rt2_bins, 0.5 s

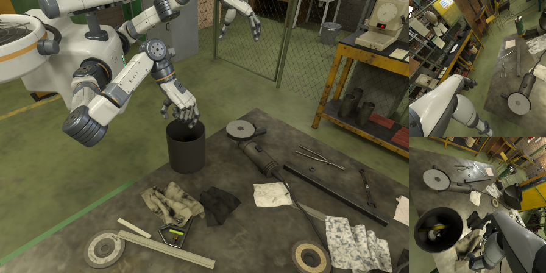R 356 -294 251, -23 -8 -97, 94 -26 -20, 43, tips 15 7 119, 15 87 120, 7 43 74, -10 41 66, -22 39 59. L 543 -42 418, 0 0 -100, -100 0 0, 96, tips 15 12 123, 21 -106 124, 4 -106 125, -13 -107 122, -28 -104 102. Camera 460 -952 761, -3 76 -65, 100 3 0

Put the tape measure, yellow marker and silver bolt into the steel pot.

1 128 128 128 128 128 128 141 128 128 128 128 128 128 128 128 128 128 128 128 128 128 128 128 128 128 128 128 128 0 128 128 128 128 128 128 128 128 128 128 128 128 128 128 128
